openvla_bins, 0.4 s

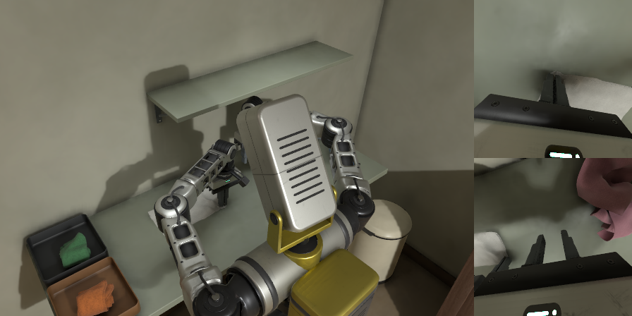R 44 -1 1413, -4 82 57, 79 -32 52, 32. L -49 148 1304, -4 82 57, -79 32 -52, 3. Base. Camera 917, 0 -80 -60

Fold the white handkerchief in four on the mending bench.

128 128 128 128 128 128 75 130 126 128 128 127 129 22 128 128 128
